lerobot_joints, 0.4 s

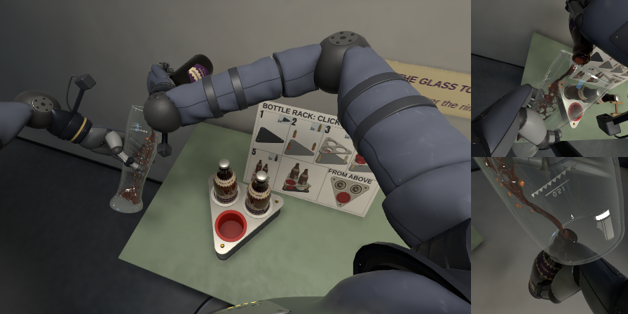R joints 87 16 -103 98 14 -85 27, 648 -49 1214, 64 -65 -41, 71 70 0, 61, tips 21 12 125, 20 88 127, 4 88 126, -13 83 121, -27 87 110. L joints 85 41 -102 85 126 -61 39, 491 90 1133, -72 -51 -47, -66 30 69, 50, tips 15 -13 124, 21 -77 125, 4 -79 125, -13 -81 121, -27 -82 109. Torso joints 898. Base. Head -19 54. Camera 121 -23 1599, 55 -19 -81, -32 -95 0
{"right_j1.pos": 87.4, "right_j2.pos": 15.9, "right_j3.pos": -102.8, "right_j4.pos": 97.7, "right_j5.pos": 13.8, "right_j6.pos": -84.5, "right_j7.pos": 27.2, "right_grip.pos": 63, "right_thumb_x.pos": 20.8, "right_thumb_y.pos": 12.2, "right_thumb_z.pos": 124.7, "right_index_x.pos": 20.5, "right_index_y.pos": 87.7, "right_index_z.pos": 127.0, "right_middle_x.pos": 4.0, "right_middle_y.pos": 87.9, "right_middle_z.pos": 126.2, "right_ring_x.pos": -12.8, "right_ring_y.pos": 83.0, "right_ring_z.pos": 121.3, "right_little_x.pos": -27.0, "right_little_y.pos": 87.1, "right_little_z.pos": 109.8, "left_j1.pos": 85.2, "left_j2.pos": 41.3, "left_j3.pos": -101.8, "left_j4.pos": 85.1, "left_j5.pos": 125.6, "left_j6.pos": -61.0, "left_j7.pos": 38.7, "left_grip.pos": 52, "left_thumb_x.pos": 14.7, "left_thumb_y.pos": -12.9, "left_thumb_z.pos": 123.9, "left_index_x.pos": 20.8, "left_index_y.pos": -77.4, "left_index_z.pos": 125.4, "left_middle_x.pos": 4.5, "left_middle_y.pos": -79.1, "left_middle_z.pos": 125.5, "left_ring_x.pos": -12.7, "left_ring_y.pos": -80.7, "left_ring_z.pos": 121.3, "left_little_x.pos": -27.2, "left_little_y.pos": -82.1, "left_little_z.pos": 109.3, "t1.pos": 898.0, "forward.pos": 0.0, "left.pos": 0.0, "turn_left.pos": 0.0, "pan.pos": -18.6, "tilt.pos": 54.4}

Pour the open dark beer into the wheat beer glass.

{"right_j1.pos": 87.8, "right_j2.pos": 15.3, "right_j3.pos": -103.7, "right_j4.pos": 98.4, "right_j5.pos": 11.8, "right_j6.pos": -86.3, "right_j7.pos": 27.1, "right_grip.pos": 48, "right_thumb_x.pos": 17.6, "right_thumb_y.pos": 44.8, "right_thumb_z.pos": 117.6, "right_index_x.pos": 20.7, "right_index_y.pos": 79.1, "right_index_z.pos": 127.4, "right_middle_x.pos": 4.2, "right_middle_y.pos": 70.3, "right_middle_z.pos": 123.2, "right_ring_x.pos": -12.9, "right_ring_y.pos": 82.8, "right_ring_z.pos": 121.3, "right_little_x.pos": -27.2, "right_little_y.pos": 87.8, "right_little_z.pos": 109.8, "left_j1.pos": 85.3, "left_j2.pos": 41.4, "left_j3.pos": -101.8, "left_j4.pos": 85.4, "left_j5.pos": 125.4, "left_j6.pos": -61.0, "left_j7.pos": 39.0, "left_grip.pos": 37, "left_thumb_x.pos": 17.1, "left_thumb_y.pos": -43.8, "left_thumb_z.pos": 117.2, "left_index_x.pos": 20.1, "left_index_y.pos": -59.0, "left_index_z.pos": 122.3, "left_middle_x.pos": 4.4, "left_middle_y.pos": -67.8, "left_middle_z.pos": 123.2, "left_ring_x.pos": -12.4, "left_ring_y.pos": -75.7, "left_ring_z.pos": 120.6, "left_little_x.pos": -27.2, "left_little_y.pos": -82.1, "left_little_z.pos": 109.3, "t1.pos": 898.4, "forward.pos": 0.0, "left.pos": 0.0, "turn_left.pos": 0.0, "pan.pos": -18.5, "tilt.pos": 54.4}
